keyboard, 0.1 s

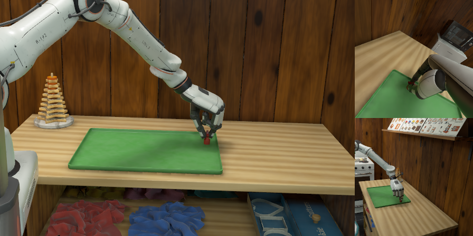R 120 529 1548, 6 99 14, 100 -6 -1, 0, tips 21 54 176, 23 77 178, 9 62 93, -14 58 82, -30 58 74. Base. Camera 573, 1 29 96, 100 -3 0

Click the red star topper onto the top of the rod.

> r6 middle 0 1 -1 ring 0 1 -1
